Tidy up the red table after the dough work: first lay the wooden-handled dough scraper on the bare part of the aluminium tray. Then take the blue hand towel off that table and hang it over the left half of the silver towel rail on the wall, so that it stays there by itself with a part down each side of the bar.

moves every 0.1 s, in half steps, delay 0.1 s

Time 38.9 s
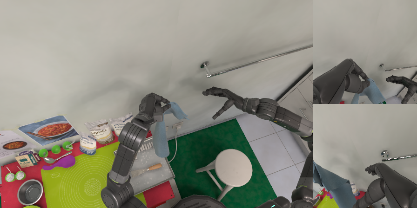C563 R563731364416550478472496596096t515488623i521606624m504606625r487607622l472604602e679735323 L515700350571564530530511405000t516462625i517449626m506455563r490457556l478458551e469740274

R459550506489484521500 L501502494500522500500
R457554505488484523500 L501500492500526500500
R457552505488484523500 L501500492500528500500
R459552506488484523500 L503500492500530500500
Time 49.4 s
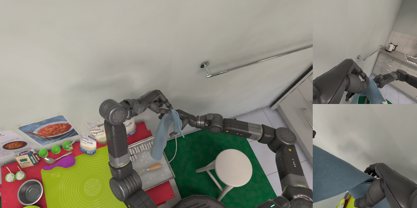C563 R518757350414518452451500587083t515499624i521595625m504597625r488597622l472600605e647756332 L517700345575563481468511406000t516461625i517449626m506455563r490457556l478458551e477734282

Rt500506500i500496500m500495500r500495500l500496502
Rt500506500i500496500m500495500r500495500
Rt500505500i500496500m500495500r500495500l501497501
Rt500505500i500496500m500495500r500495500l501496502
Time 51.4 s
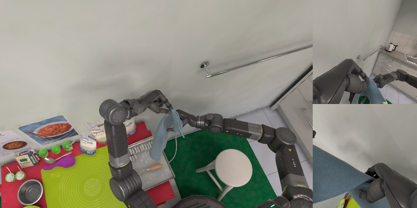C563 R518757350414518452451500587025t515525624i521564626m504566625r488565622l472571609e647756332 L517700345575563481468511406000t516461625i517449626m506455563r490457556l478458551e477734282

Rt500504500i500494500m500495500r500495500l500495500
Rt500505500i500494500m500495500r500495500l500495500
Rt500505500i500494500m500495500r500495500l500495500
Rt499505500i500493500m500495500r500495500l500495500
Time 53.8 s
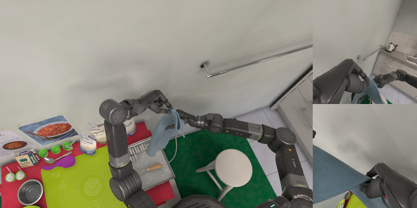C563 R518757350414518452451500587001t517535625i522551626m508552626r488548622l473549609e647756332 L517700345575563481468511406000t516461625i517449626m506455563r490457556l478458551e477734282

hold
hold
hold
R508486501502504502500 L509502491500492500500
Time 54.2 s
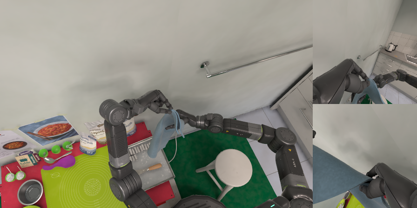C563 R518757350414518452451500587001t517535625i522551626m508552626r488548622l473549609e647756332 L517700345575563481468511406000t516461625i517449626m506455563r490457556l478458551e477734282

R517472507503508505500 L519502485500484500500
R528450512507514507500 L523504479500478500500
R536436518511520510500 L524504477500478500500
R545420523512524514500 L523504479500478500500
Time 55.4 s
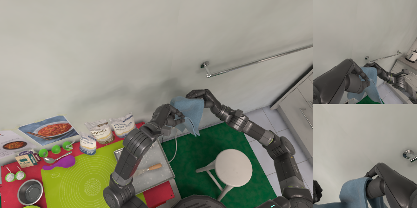C563 R539717365400502493492474596001t517536625i522552626m508552626r488548622l473549609e650769326 L528702337576564513508511401000t516462625i517449626m506455563r490457556l478458551e470743275

R537430520510522512500 L523504479500478500500
R528448514509516509500 L523504481500478500500
R521464509507512507500 L523504479500476500500
R511482506503506505500 L523504479500476500500
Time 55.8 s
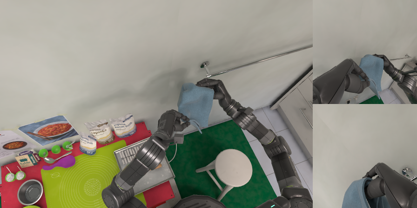C563 R547702370400494507509467594001t517536625i522552626m508552626r488548622l473549609e646769327 L533702334573563525524511403000t516462625i517449626m506455563r490457556l478458551e469743274

L525502480502478500500e499478504
R500500498e502496502 L525504480500478500500
Re502494502 L521504481500480500500
L514502488500486500500
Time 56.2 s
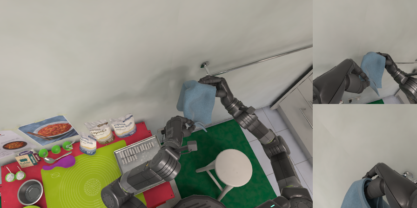C563 R548699371401492510512466593001t517536625i522552626m508552626r488548622l473549609e645769327 L537703330568563537539511409000t516462625i517449626m506455563r490457556l478458551e469739275

hold
hold
L500502498
hold
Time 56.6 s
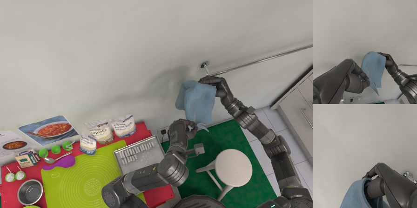C563 R548699371401492510512466593001t517536625i522552626m508552626r488548622l473549609e645768327 L539703329566563541545511411000t516462625i517449626m506455563r490457556l478458551e470737276

hold
hold
L502502498
hold
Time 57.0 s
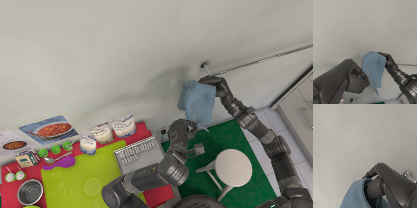C563 R548699371401492510512466593001t517536625i522552626m508552626r488548622l473549609e645768327 L539703329566563541544511411000t516462625i517449626m506455563r490457556l478458551e470737276

hold
hold
hold
hold
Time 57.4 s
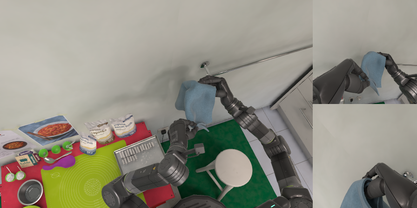C563 R548699371401492510512466593001t517536625i522552626m508552626r488548622l473549609e645768327 L539703329566563541544511411000t516462625i517449626m506455563r490457556l478458551e470737276

hold
hold
hold
hold
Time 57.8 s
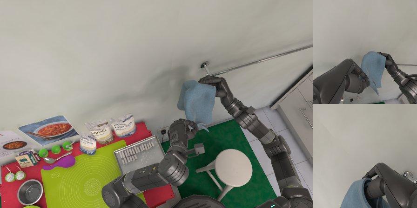C563 R548699371401492510512466593001t517536625i522552626m508552626r488548622l473549609e645768327 L539703329566563541544511411000t516462625i517449626m506455563r490457556l478458551e470737276

hold
hold
hold
hold
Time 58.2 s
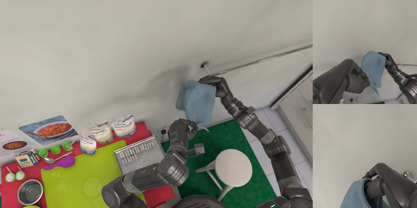C563 R548699371401492510512466593001t517536625i522552626m508552626r488548622l473549609e645768327 L539703329566563541544511411000t516462625i517449626m506455563r490457556l478458551e470737276

hold
hold
hold
hold
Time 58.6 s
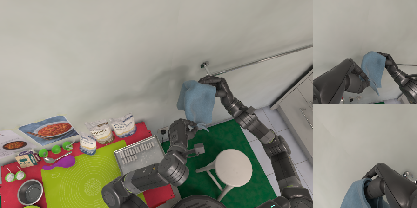C563 R548699371401492510512466593001t517536625i522552626m508552626r488548622l473549609e645768327 L539703329566563541544511411000t516462625i517449626m506455563r490457556l478458551e470737276

hold
hold
hold
hold
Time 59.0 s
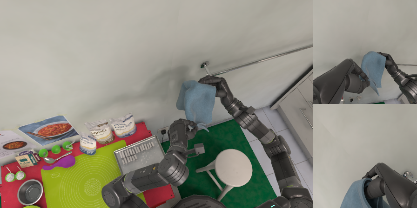C563 R548699371401492510512466593001t517536625i522552626m508552626r488548622l473549609e645768327 L539703329566563541544511411000t516462625i517449626m506455563r490457556l478458551e470737276

hold
hold
hold
hold
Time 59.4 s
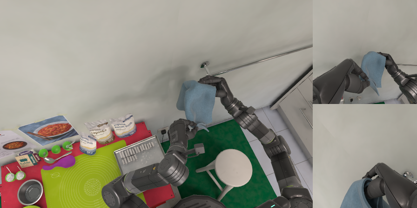C563 R548699371401492510512466593001t517536625i522552626m508552626r488548622l473549609e645768327 L539703329566563541544511411000t516462625i517449626m506455563r490457556l478458551e470737276

Li509541472
hold
Lt504466482i507534479m500500501r500501501l501501501
Lt501487493i502512493m500501505r500502503l501502503
Lt500508499i499487500m500501509r500504506l500501505
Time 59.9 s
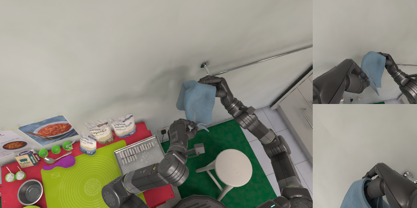C563 R548699371401492510512466593001t517536625i522552626m508552626r488548622l473549609e645768327 L539703329566563541544511411000t516462625i517449626m506455563r490457556l478458551e470737276

Lt500514500i499483500m500499507r500501505l501502507
Lt500516501i499482500m500502504r500500504l500501505
Lt500509501i499490500m500501503r500500502l500501503
Li499498500m500501503r500500502
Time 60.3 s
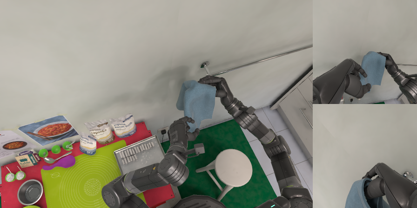C563 R548699371401492510512466593001t517536625i522552626m508552626r488548622l473549609e645768327 L539703329566563541544511411017t515476624i515430625m506457572r490459563l479461558e470737276

Lt500499500r500500502
R508490501502502502500 L491498493r500500502
R519476505506502503500 L478492484i500501500r500500502
R535456511509502505500 L457484475
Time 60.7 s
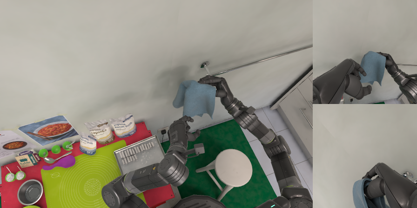C563 R548699371401492510513466593001t517536625i522552626m508552626r488548622l473549609e645768327 L539703329566563541544511411018t515476624i515430625m506457574r490460565l478461559e470737275

R550440516513504506500 L438476468
R559428521515504508500 L422478468502502502500
R565420524515506508500 L413486472503506505500
R569416527517506511500 L409498484507514509500
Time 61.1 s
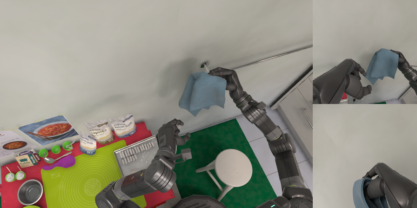C563 R559685376402486512517458589001t517536625i522552626m508552626r488548622l473549609e652760329 L525698323565564541544512411017t515476624i515430625m506457574r490460566l478461559e462738266

R569418527517506511500 L414510495510520514500
R569424539517506511500 L421518502512524516500
R567434553517506509500 L430522507512522516500
R562454572513508508500 L444520508510518512500
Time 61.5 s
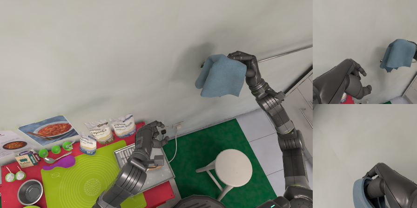C563 R571670382403479513523451584001t518536625i522552626m508552626r488548622l473549609e657753330 L509700322565566537532520407017t515476624i515430625m506457574r490460566l478461559e457743258

R556474585509510505500 L461516506509512509500
R550490593505510505500 L477510503505508507500
R552498593503510505500
R554502585502508502500
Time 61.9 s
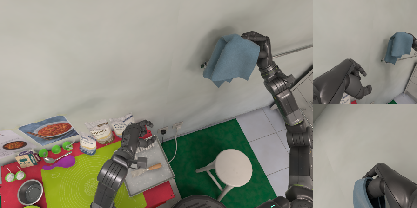C563 R582663399405474517529445579001t518536625i522552626m508552626r488548622l473549609e662743331 L500703324564569534521528406017t515476624i515430625m506457574r490460566l478461559e456748254

R554502571502508500500
R558502559502508500500
R559504554500508500500
R554504545 L500502498
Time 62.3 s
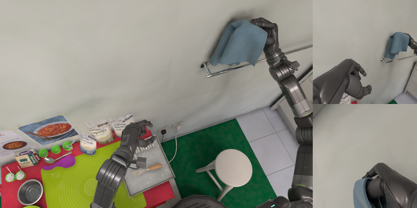C563 R594664416406472522534444576001t518536625i522553626m508552626r488548622l473549609e667728330 L500703324564569534520528406017t515476624i515430625m506457574r490460566l478461559e456748254

R543502533500504502500
R526502518500504500500
R509502505
hold
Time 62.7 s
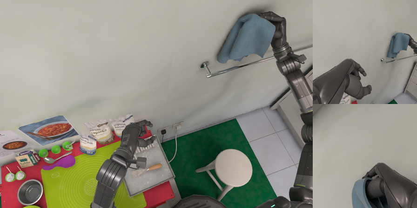C563 R602664423407472524536445575001t518536625i522553626m508552626r488548622l473549609e667723329 L500703324564569534520528406017t515476624i515430625m506457574r490460566l478461559e456748254

hold
hold
hold
hold
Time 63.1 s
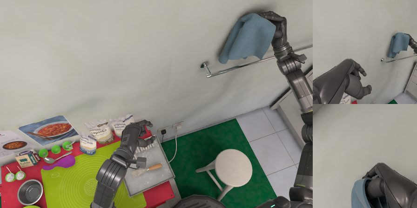C563 R602664423407472525537445575001t518536625i522553626m508552626r488548622l473549609e668723329 L500703324564569534520528406017t515476624i515430625m506457574r490460566l478461559e456748254

R499500496
hold
hold
hold
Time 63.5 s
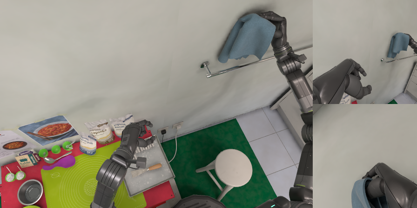C563 R602664423407472525536445575001t518536625i522553626m508552626r488548622l473549609e668723329 L500703324564569534520528406017t515476624i515430625m506457574r490460566l478461559e456748254

hold
hold
hold
hold
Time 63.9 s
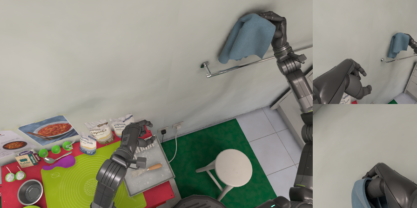C563 R602664423407472525536445575001t518536625i522553626m508552626r488548622l473549609e667723329 L500703324564569534520528406017t515476624i515430625m506457574r490460566l478461559e456748254

hold
hold
hold
hold
